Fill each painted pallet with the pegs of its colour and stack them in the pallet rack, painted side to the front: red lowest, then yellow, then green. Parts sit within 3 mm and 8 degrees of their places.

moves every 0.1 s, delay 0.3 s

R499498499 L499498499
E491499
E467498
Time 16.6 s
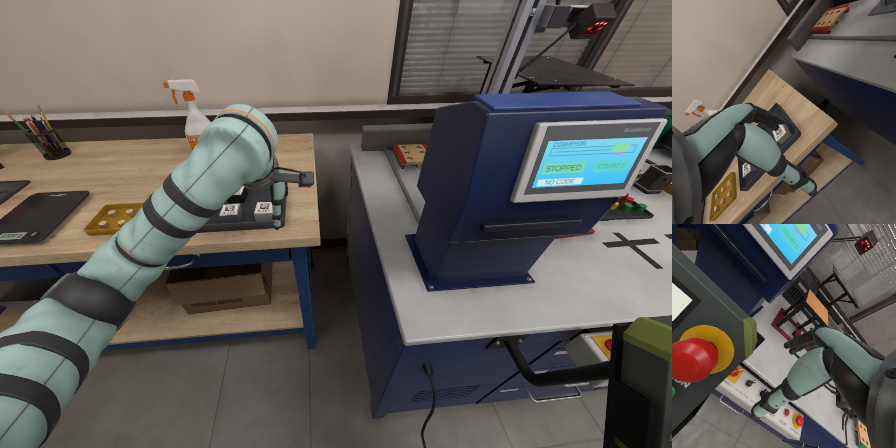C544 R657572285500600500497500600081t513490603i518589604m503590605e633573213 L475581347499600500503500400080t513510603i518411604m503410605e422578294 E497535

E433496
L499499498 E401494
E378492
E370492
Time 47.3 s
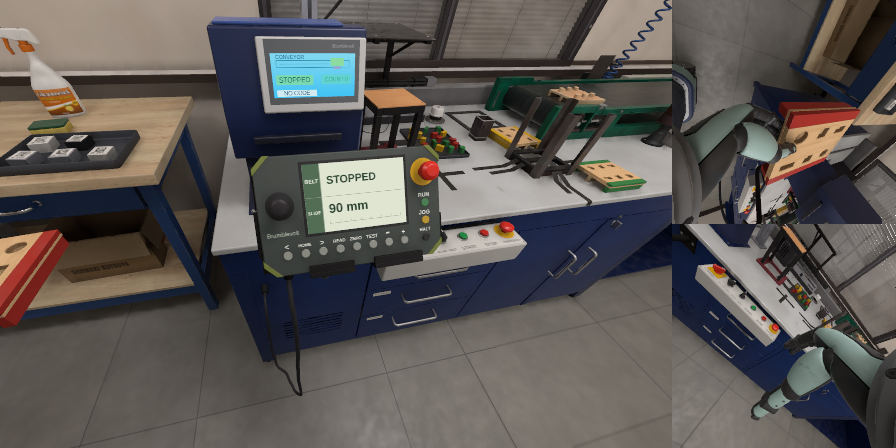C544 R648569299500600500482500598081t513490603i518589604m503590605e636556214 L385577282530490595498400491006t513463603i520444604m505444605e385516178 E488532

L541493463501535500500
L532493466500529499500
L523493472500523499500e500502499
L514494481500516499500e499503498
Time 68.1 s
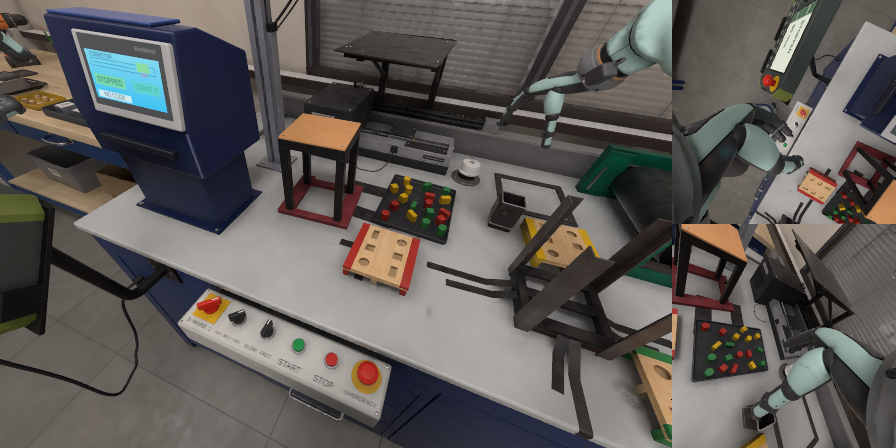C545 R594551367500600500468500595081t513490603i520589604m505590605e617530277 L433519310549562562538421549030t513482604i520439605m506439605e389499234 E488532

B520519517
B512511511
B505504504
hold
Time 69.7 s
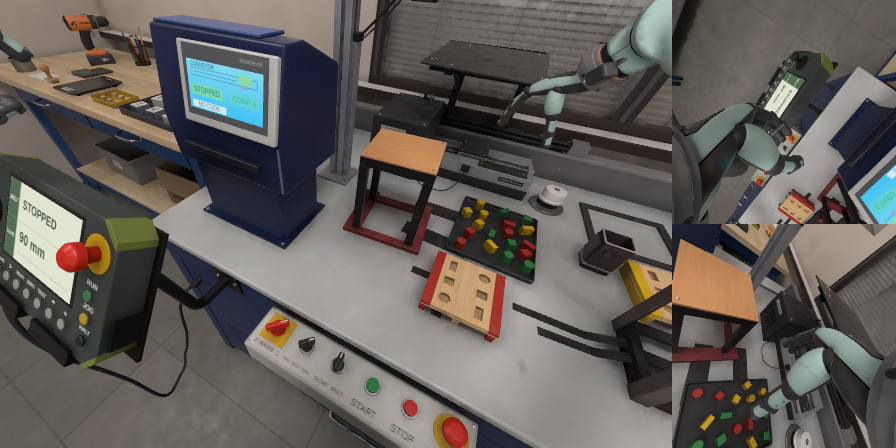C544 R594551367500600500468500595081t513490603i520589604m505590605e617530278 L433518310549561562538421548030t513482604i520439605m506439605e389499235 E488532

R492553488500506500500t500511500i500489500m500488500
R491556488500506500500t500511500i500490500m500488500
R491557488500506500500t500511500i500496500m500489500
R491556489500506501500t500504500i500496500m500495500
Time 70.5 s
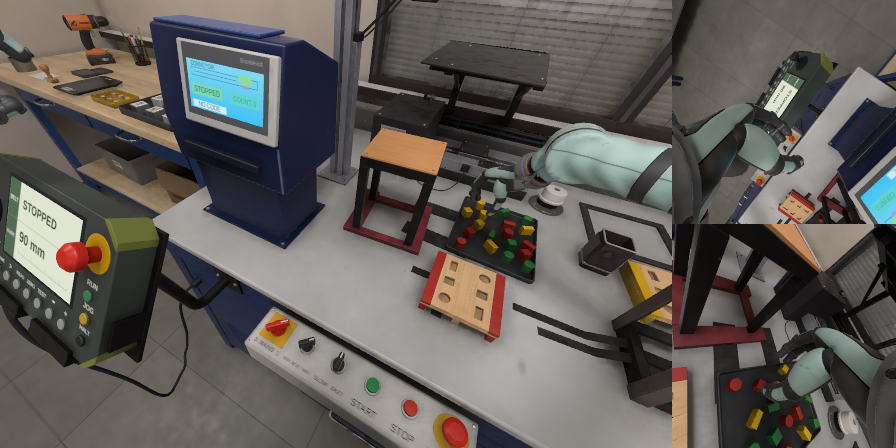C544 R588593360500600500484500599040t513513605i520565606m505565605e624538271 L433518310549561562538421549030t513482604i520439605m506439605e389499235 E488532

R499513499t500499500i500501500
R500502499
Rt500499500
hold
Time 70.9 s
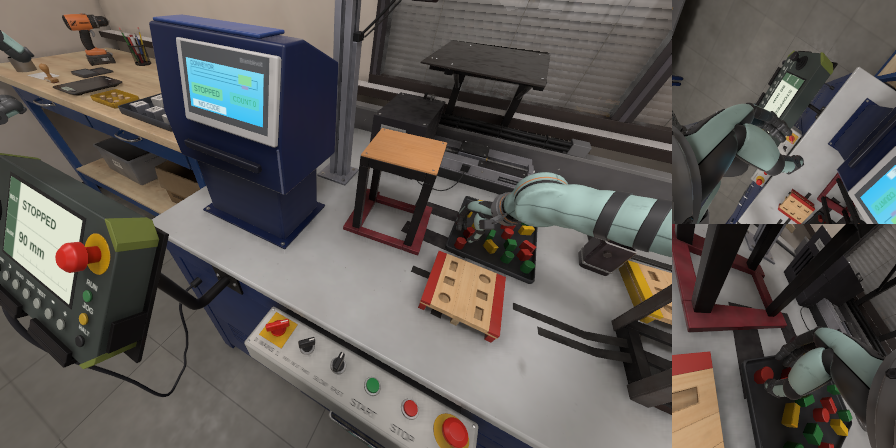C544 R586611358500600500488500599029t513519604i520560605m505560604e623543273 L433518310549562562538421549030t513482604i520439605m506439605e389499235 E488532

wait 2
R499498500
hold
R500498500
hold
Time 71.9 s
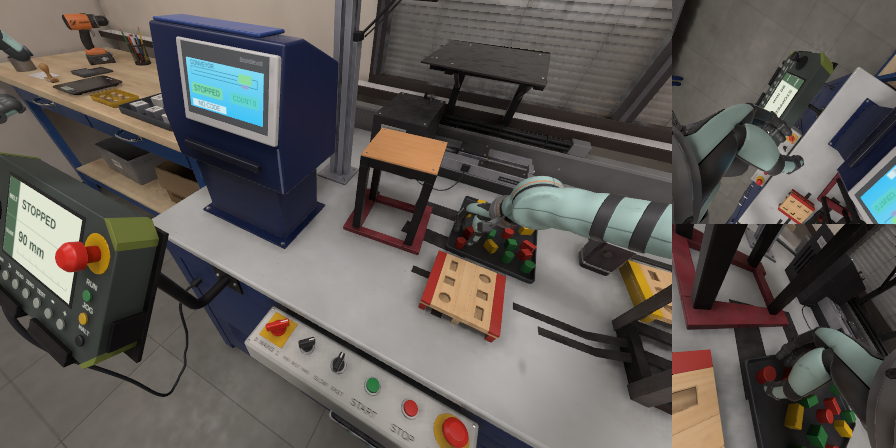C544 R586612358500600500488500599035t513516604i520563605m505563605e623543273 L433518310549561562538421549030t513482604i520439605m506439605e389499235 E488532

R500507499t500506499i500497499m500497499
Rt500503500i500495500m500496500
Rt500503500i500495500
R500498498t500503500i500496500m500496500
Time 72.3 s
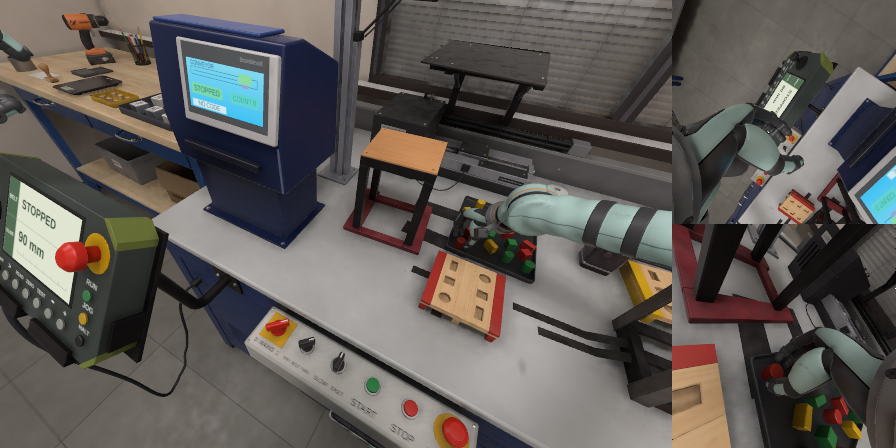C544 R586616358500600500488500599026t513520604i520559606m505559605e623545274 L433518310549562562538421549030t513482604i520439605m506439605e389499235 E488532

R500497499t500499500i500499500m500499500
R500486499t500504499i500497499m500498499
R500473498t500510497i499495498m500496498
R500464492t501513497i499494498m500494498
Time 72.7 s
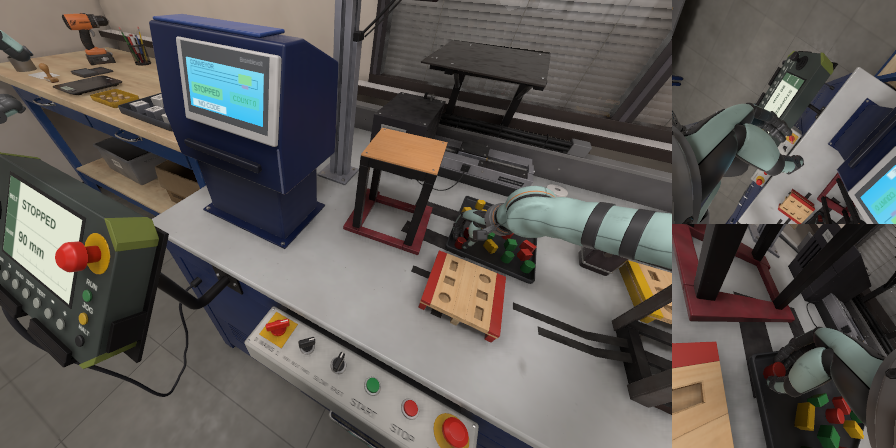C544 R586617358500600500488500599018t513523604i520554605m505554605e623546274 L433518310549561562538421549030t513482604i520439605m506439605e389499235 E488532

R500462483
R501474465i499494498
R502490448t501511497m500494498
R503499443
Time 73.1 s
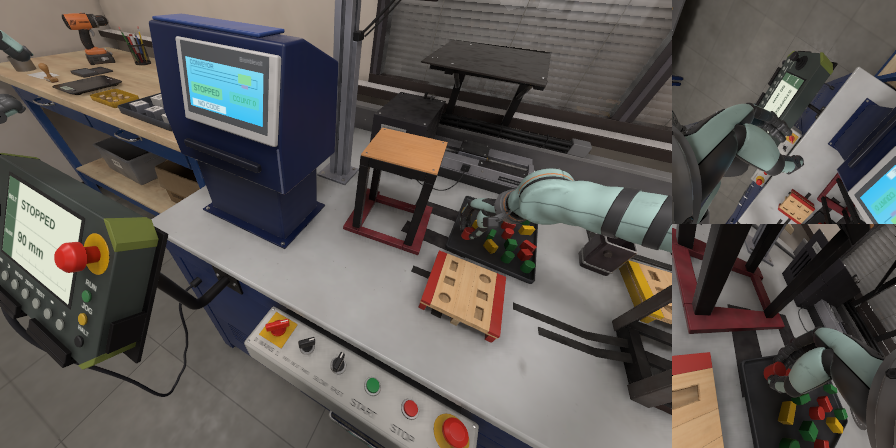C545 R586605356500600500488500599015t513525604i520553605m505553605e624541271 L434518310549562562538421549030t513482604i520439605m506439605e389499234 E488532

R503504449
R501511467
R500516485
R499511496
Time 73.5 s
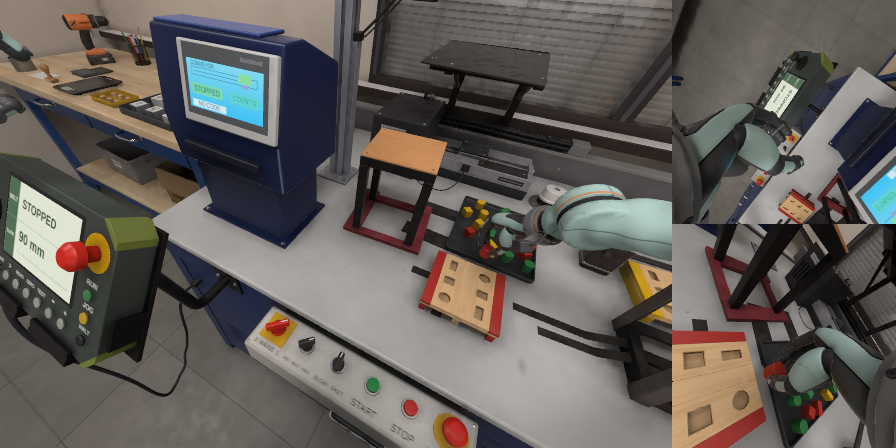C544 R587601335500600501488499599015t513525604i520553605m506553605e628530257 L433518310549561562538421549030t513482604i520439605m506439605e389499235 E488532

R499504498
R500499498
hold
hold
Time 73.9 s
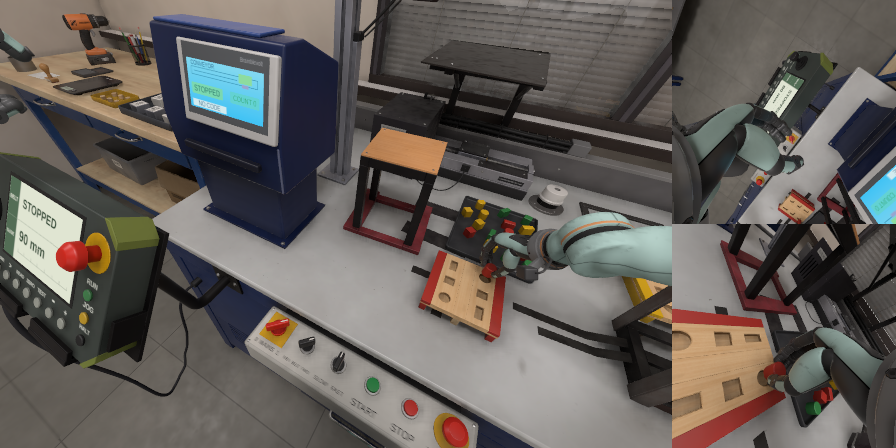C544 R587607329500600500488500599015t513525604i520553605m506553605e629528252 L433518310549562562538421549030t513482604i520439605m506439605e389499235 E488532

hold
R500503499
R501507498
R500507498
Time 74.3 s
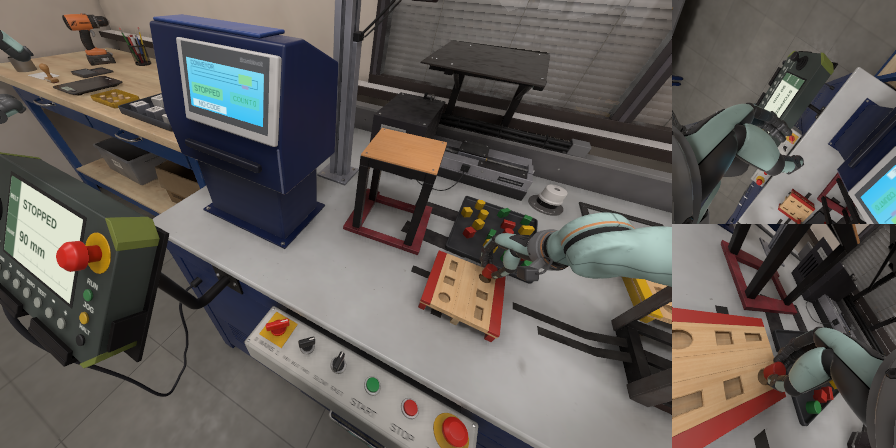C544 R587607329500600500488500599015t513525604i520553605m506553605e629528253 L433518310549561562538421548030t513482604i520439605m506439605e389499235 E488532

R500505499
R500505499
R500505499
R500502499
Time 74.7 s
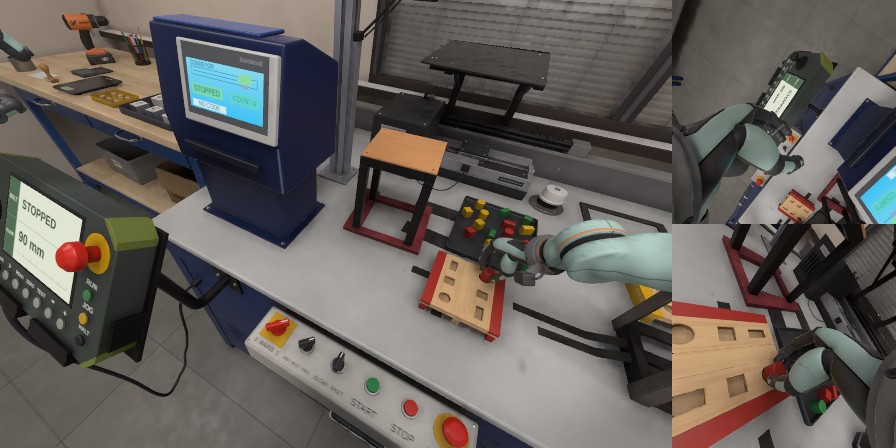C544 R587610329500600500488500599015t513525604i520553605m506553605e629529253 L433518310549562562538421549030t513482604i520439605m506439605e389499235 E488532

hold
hold
Rt501506499i500497500m500497499
Rt501500500i500499500m500499500
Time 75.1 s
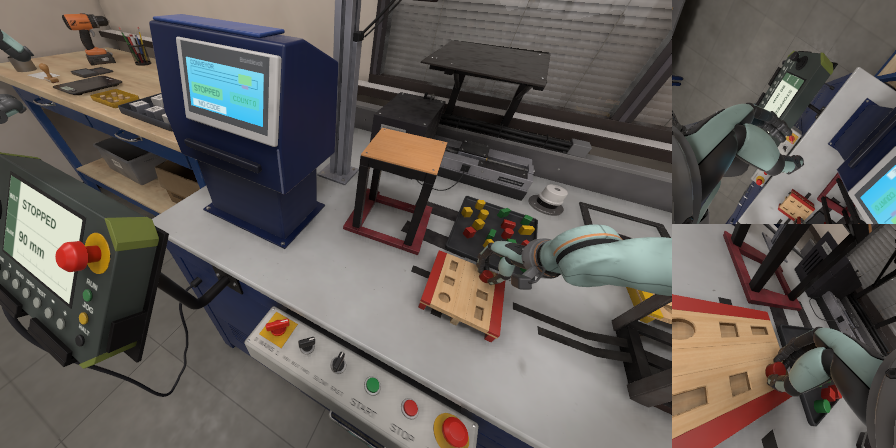C544 R587612329500600500488500599015t513525604i520553605m506553605e629530254 L433518310549561562538421549030t513482604i520439605m506439605e389499235 E488532

Rt500499500i500501500m500501500
Rt500499500i500502500m500502500
Rt500498500i500503500m500503500
Rt500498500i500503500m500503500
Rt499495500i500505500m500506500
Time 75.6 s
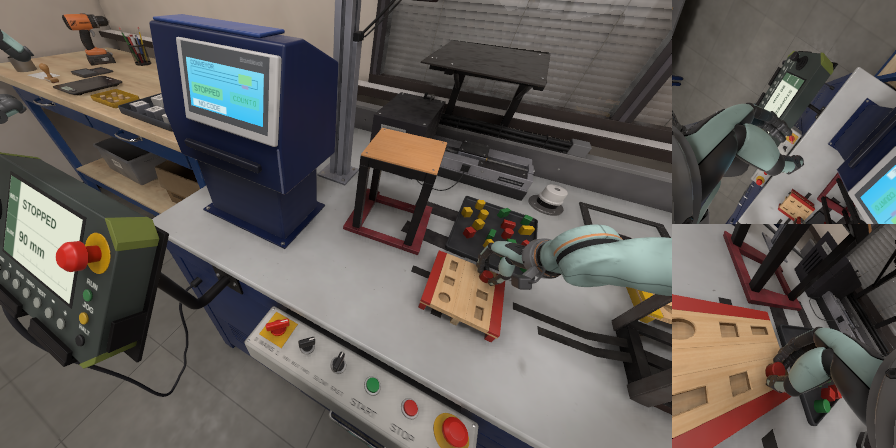C544 R587612329500600500488500599018t513523604i520553605m506554605e629530254 L433518310549561562538421549030t513482604i520439605m506439605e389499235 E488532

Ri500505500
hold
Rt500498500
hold
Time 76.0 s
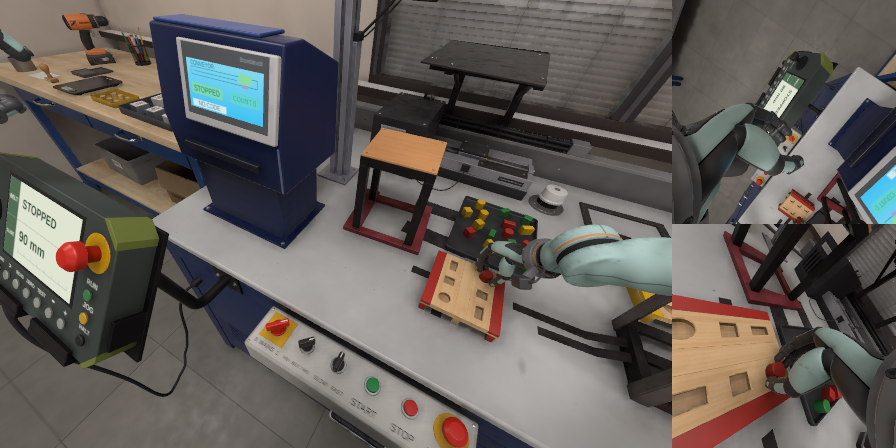C544 R587612329500600500488500599024t513521604i520557605m506558605e629530254 L433518310549561562538421549030t513482604i520439605m506439605e389499235 E488532

Ri500501500
R499492499
R499481499
R501475506500498500500
R504475519500496500500
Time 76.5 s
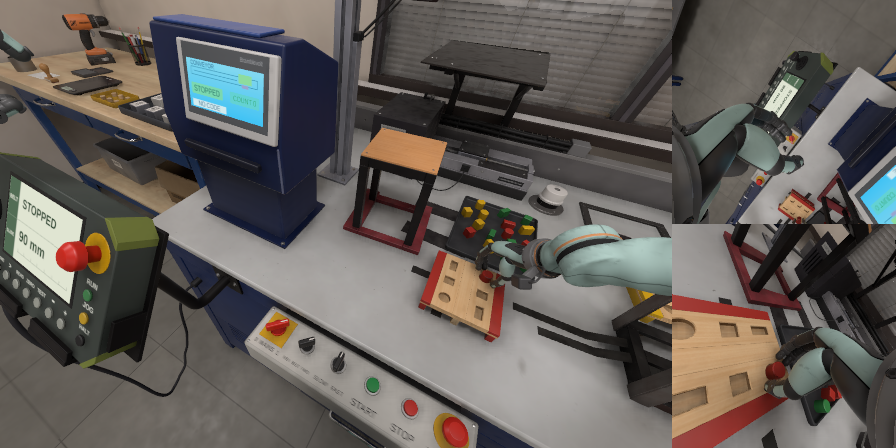C544 R587611329500600500488500599031t513517604i520561605m506561605e629530254 L433518310549561562538421549030t513482604i520439605m506439605e389499235 E488532

R507481535500495500500
R510492548500493500500
R511497556501492500500
R511499557501492500500e487525540
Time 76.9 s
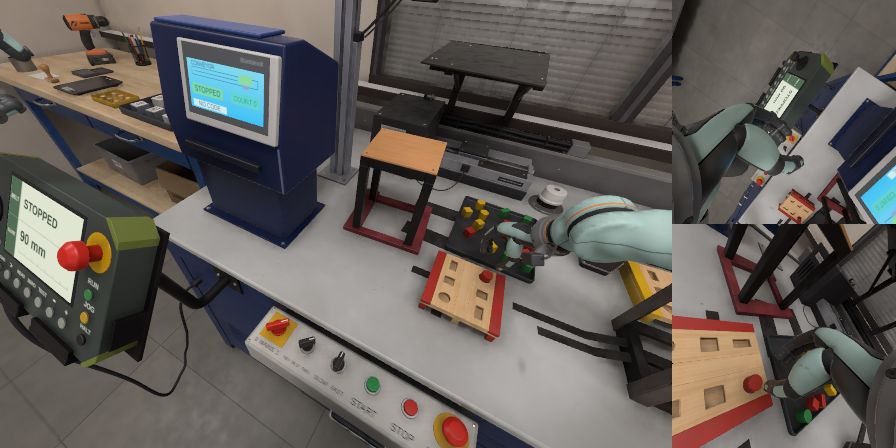C544 R589602335500600500484500599032t513517604i520562605m506561605e629528253 L433518310549561562538421548030t513482604i520439605m506439605e389499235 E488532

R510504549501493500500
R507514536502495499500
R505521522502497499500
R502522509
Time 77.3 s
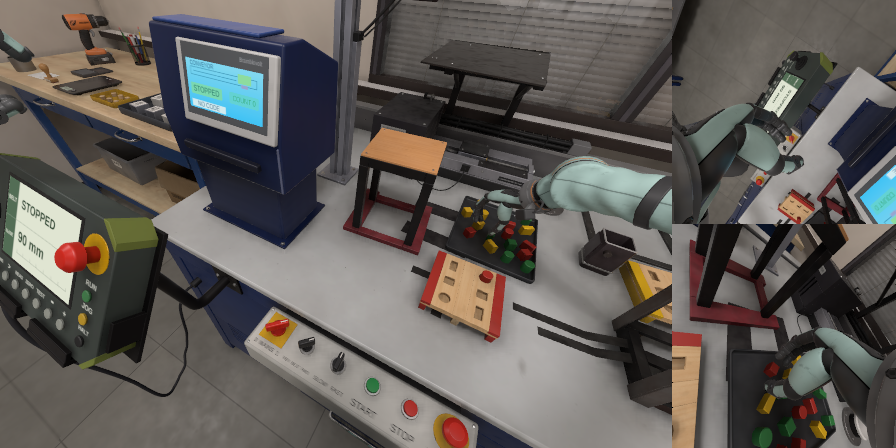C544 R593601359499600499472501596032t513517604i520562605m506561605e625538267 L433518310549562562538421549030t513482604i520439605m506439605e389499235 E488532

R501517501
R500507498
hold
hold
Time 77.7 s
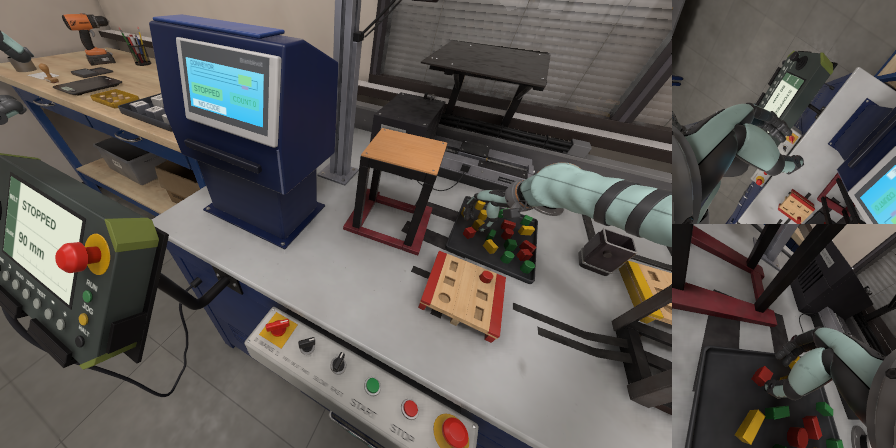C544 R595611368500600500468500595032t513517604i520562605m506561605e621547277 L433518310549561562538421549030t513482604i520439605m506439605e389499235 E488532

R500499499
R499502500500499500500t500505500i500495500m500495500
R499508499500497500500
R499510499500497500500t500505500i500495500m500495500
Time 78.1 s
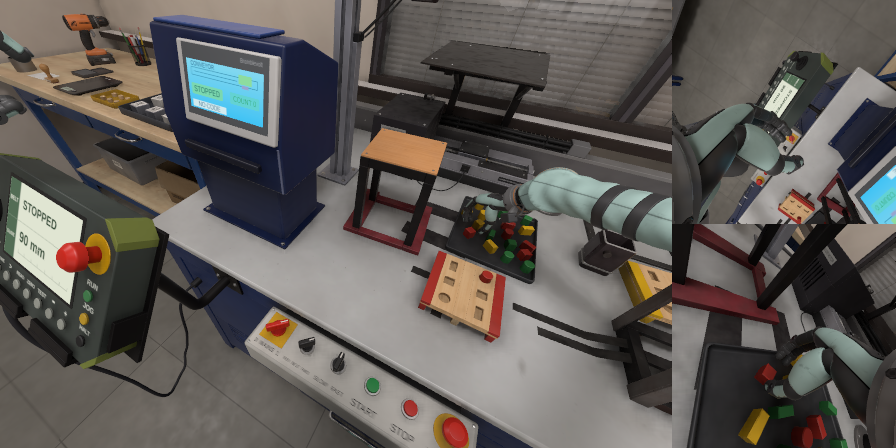C544 R596612367500600500469500595032t513517604i520562605m506561605e621547277 L433518310549561562538421549030t513482604i520439605m506439605e389499235 E488532

R499509499t500504500i500495500m500495500
R499505499t500504500i500495500m500496500
Rt500502500i500498500m500499500
Rt500504499i499498499m499498499
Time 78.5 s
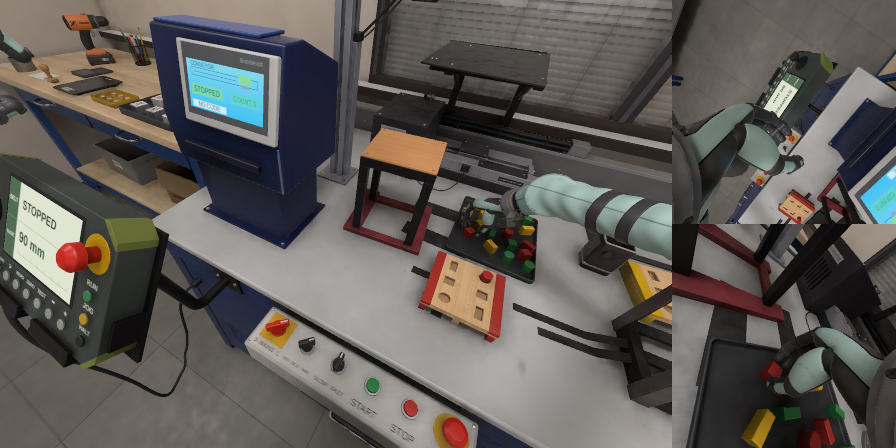C544 R595616368500600500466500594021t513522604i520556605m506556605e621550278 L433518310549562562538421549030t513482604i520439605m506439605e389499235 E488532

Rt501509497i499496499m499496498
R500492498t501513496i499494498m499494497
R500482499
R498470497500502500500i499493498m500493498
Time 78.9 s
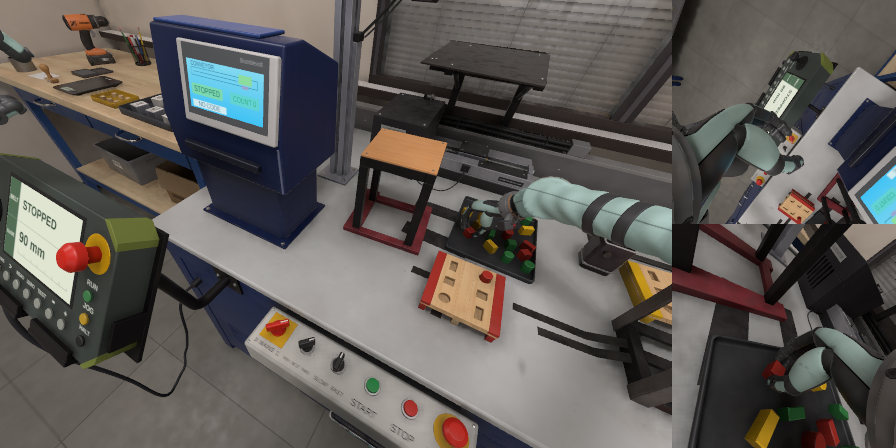C544 R595617368500600500466500594016t513525604i520554605m505553605e620551278 L433518310549561562538421549030t513482604i520439605m506439605e389499235 E488532

R496461494500506500500m500494498
R489466484500512499500
R478482468499519499500
R471493457499524500500
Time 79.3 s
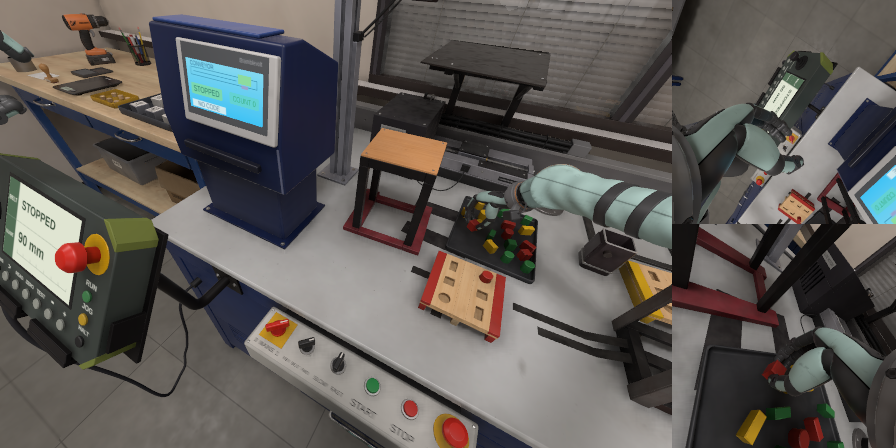C544 R595608367500600500468500595014t513526604i520553605m505552605e621547277 L433518310549562562538421549030t513482604i520439605m506439605e389499234 E488532

R468497453500526501500
R467498452500526501500
R468499453500527500500
R470500456499526500500
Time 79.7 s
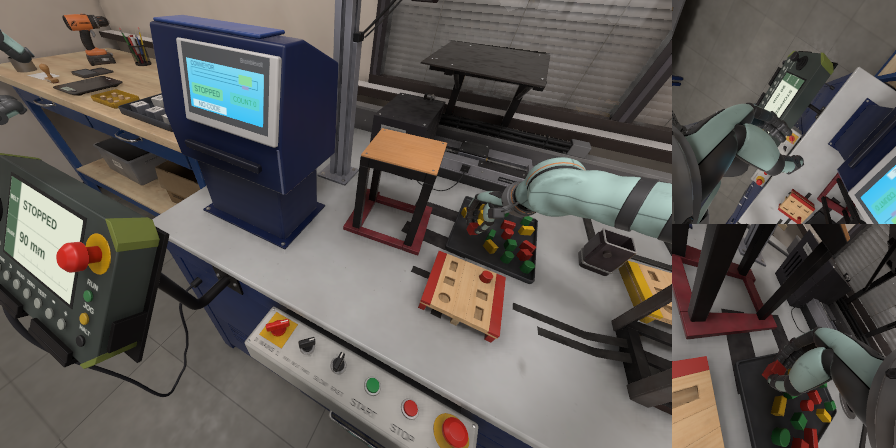C544 R585601353501600500498500600014t513526604i520553605m505552605e624538270 L433518310549562562538421549030t513482604i520439605m506439605e389499235 E488532

R472503460499524500500
R479508470499518499500e488508523
R489514484499510499500
R496513493499505500500
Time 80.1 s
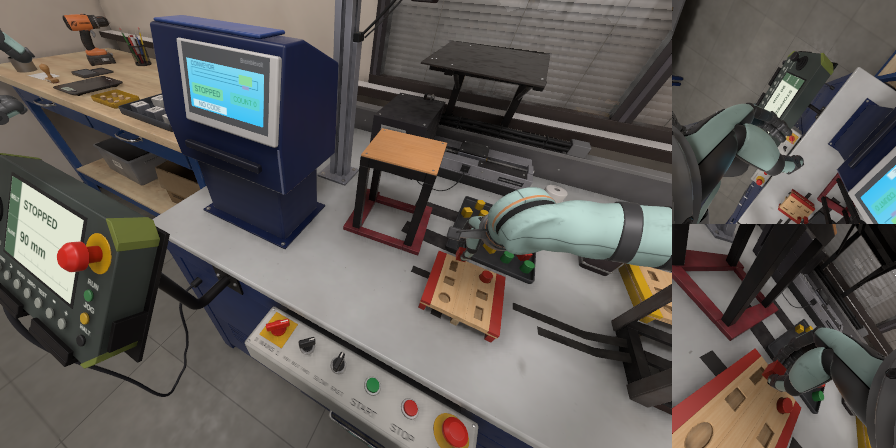C544 R571601333499600501537499593014t513526604i520553605m505552605e624537270 L433518310549562562538421549030t513482604i520439605m506439605e389499235 E488532

R499507497
R500501499499500500500
hold
hold
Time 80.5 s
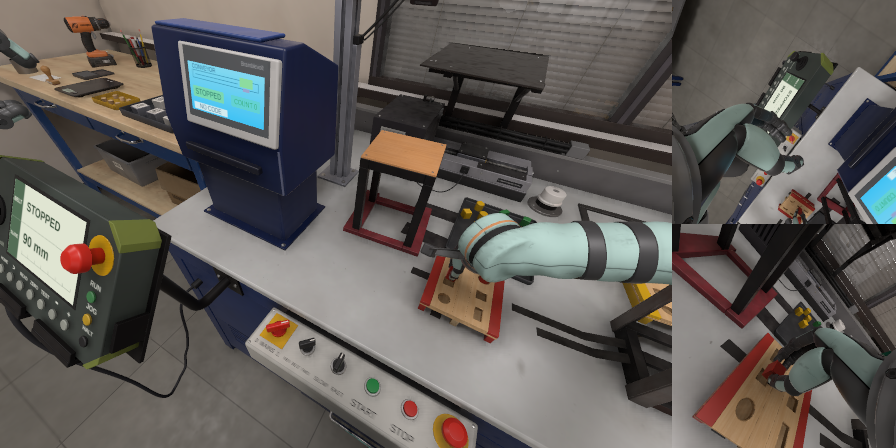C544 R567607328500600501550499586014t513526604i520553605m505552605e621541277 L433519310549562562538421549030t513482604i520439605m506439605e389500235 E488532

R501502499500498501500
R501506499500496501500
R501506498500497501500
R501506498
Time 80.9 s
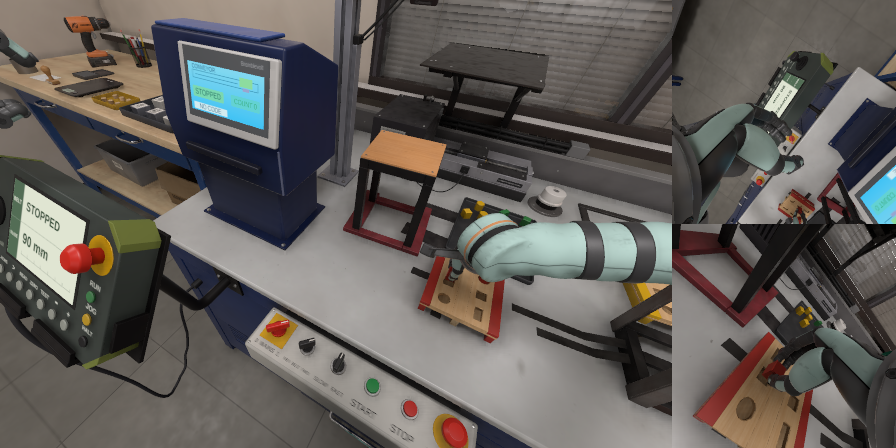C544 R567608328500600500550500587014t513526604i520553605m505552605e621541277 L433519310549561562538421549030t513482604i520439605m506439605e389500235 E488532

R500505499
R500504499t500512496
R500502499
hold
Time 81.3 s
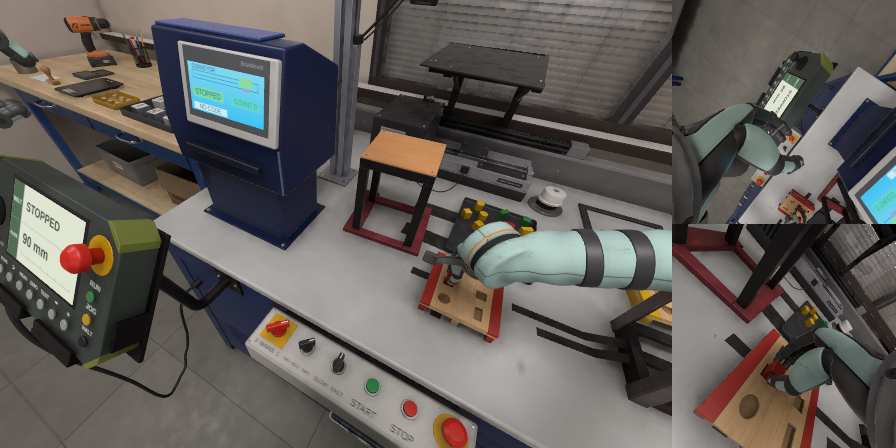C544 R567611328499600500547501588014t513526604i520553605m505552605e621542276 L433519310549561562538421549030t513482604i520439605m506439605e389500235 E488532

hold
Rt500509498i499496499m500496499
Rt500503500i500499500m500499500
Rt500499500i500501500m500501500
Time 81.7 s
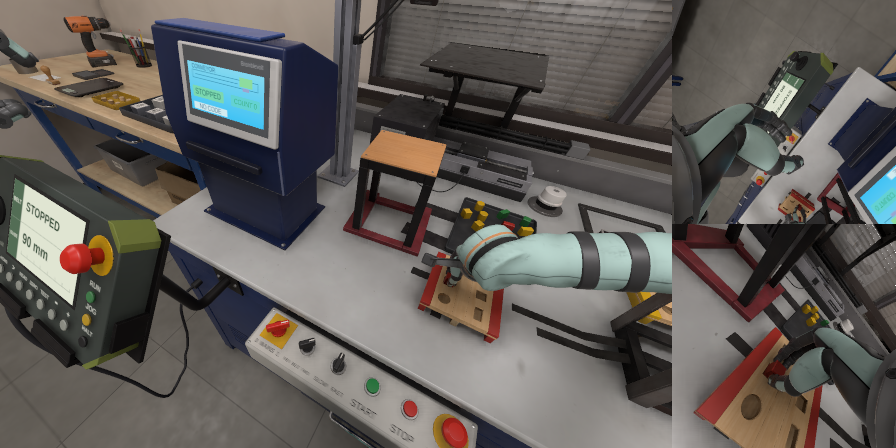C544 R567612328499600500547501588014t512526604i520553605m505553605e621543276 L433519310549561562538421549030t513482604i520439605m506439605e389500235 E488532

Rt500499500i500501500
Rt500498500i500502500m500502500
Rt500498500i500502500m500502500
R500499499t500495500i500506500m500506500
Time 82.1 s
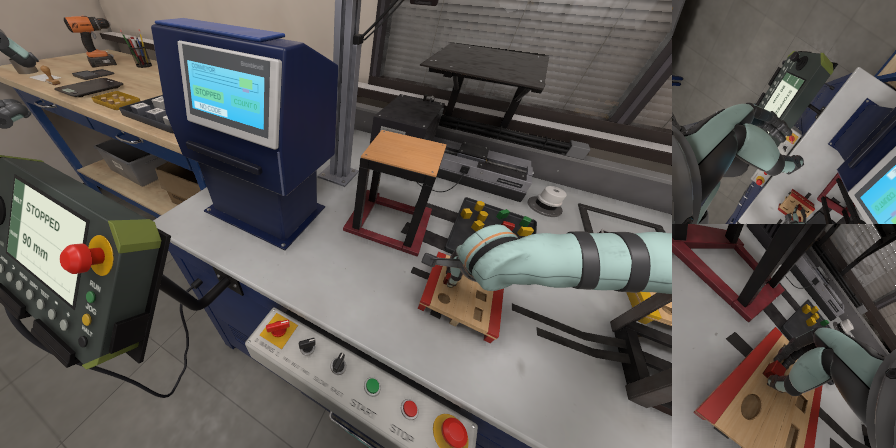C544 R567612328499600500547501588017t512524604i520554605m505554605e621543276 L433519310549561562538421549030t513482604i520439605m506439605e389500235 E488532

Rt500493500i500507500m500508500
Ri500506500
Rt501496500
hold
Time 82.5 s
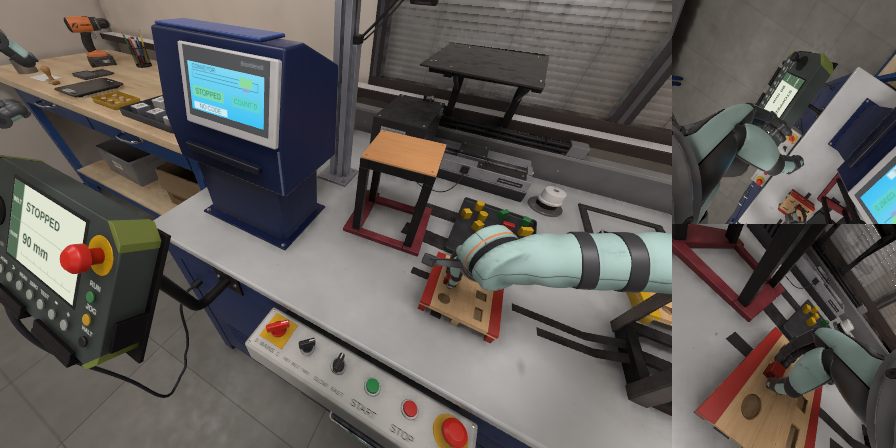C544 R567613328499600500547501588025t512521604i520558605m505558605e621543276 L433519310549561562538421549030t513482604i520439605m506439605e389500235 E488532

hold
R500496499
R500486499501498500500
R501477500501496500500
R511475508500491500500
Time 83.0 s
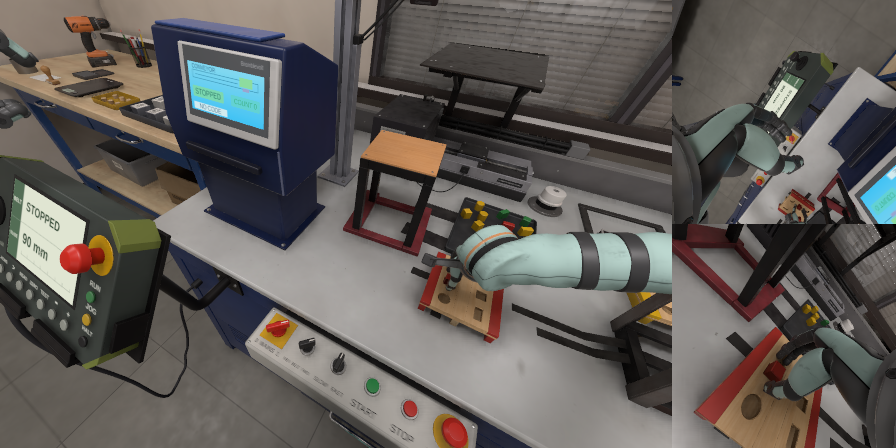C544 R567613328499600500547501588035t513516604i520563605m505563605e621543276 L433519310549561562538421549030t513482604i520439605m506439605e389500235 E488532

R524478517499484500500
R536487526500479500500
R544495532500477500500
R548498535500476500500
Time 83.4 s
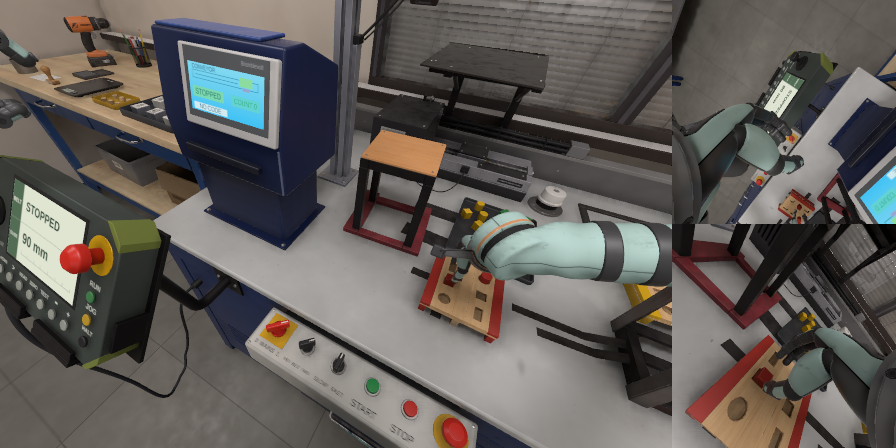C544 R570605329499600500540500592035t513516604i520563605m505563605e623539272 L433519310549561562538421549030t513482604i520439605m506439605e389500235 E488532

R548498535501476501500
R548498536501476500500
R549498536501476499500
R549498535502475500500
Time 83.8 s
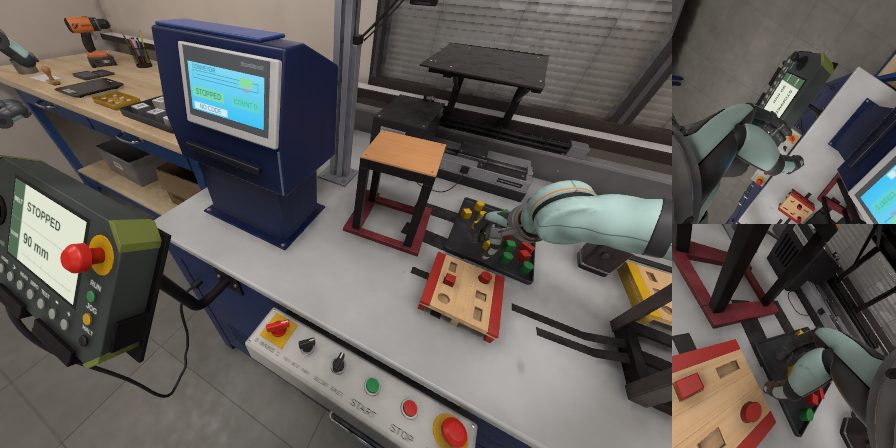C544 R587602343499600498507502600035t513516604i520563605m505563605e627534262 L433519311549561562538421549030t513482604i520439605m506439605e389500235 E488532

R546500534502476500500
R536509527502479499500
R524519518502484499500
R512523509501491499500
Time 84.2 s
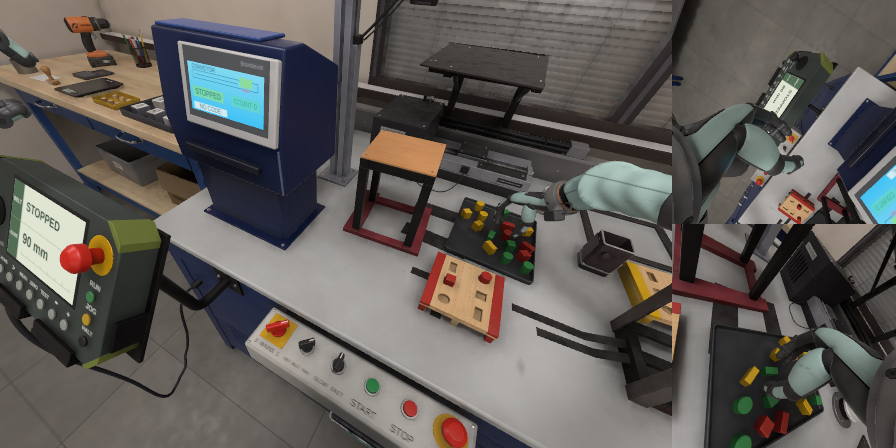C544 R609602358499600498470502595035t513516604i520563605m505563605e626539267 L433519311549561562538421549030t513482604i520439605m506439605e389500235 E488532

R503522501500496499500
R499512498
hold
hold
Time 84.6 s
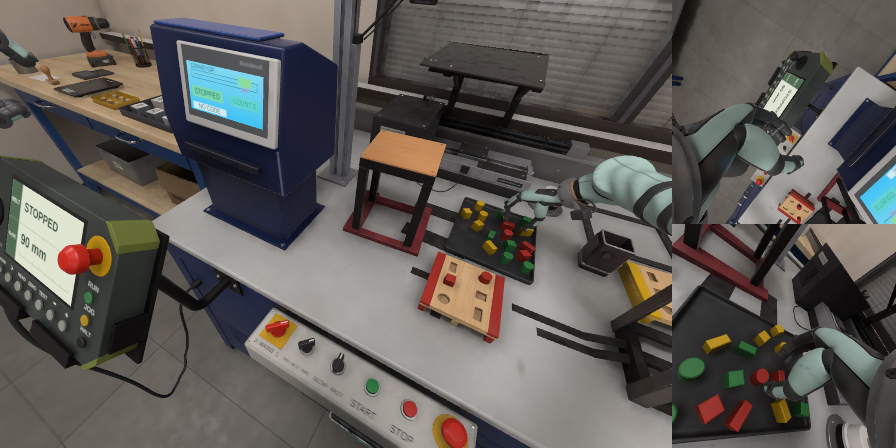C544 R621609367499600500448500585035t513516604i520563605m505563605e620552279 L433519310549562562538421549030t513482604i520439605m506439605e389500235 E488532

hold
R499499499
hold
R499501499t500506500i500494500m500494500
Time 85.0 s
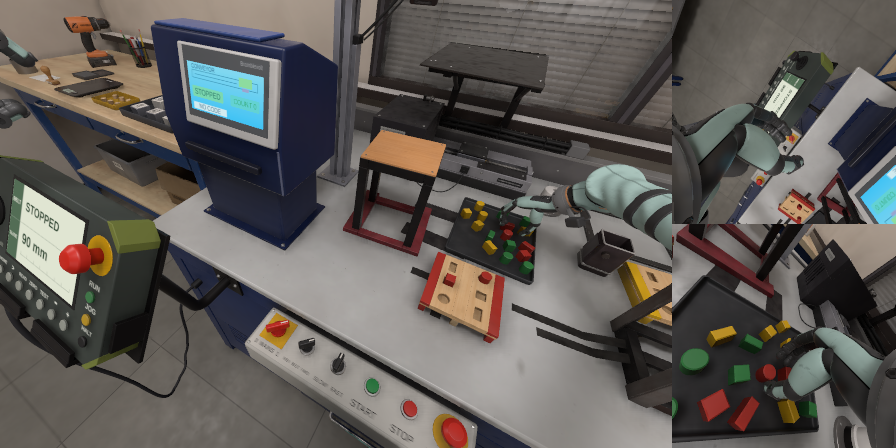C544 R621613367500600500447500585035t513516604i520563605m505563605e619554280 L433519310549561562538421549030t513482604i520439605m506439605e389500235 E488532

R498507499t500511500i500489500m500489500
R497510499t500505500i500498500m500498500e498513503
R498508499t499500500i500499500m500499500
R499505499t500503500i500497500m500497500
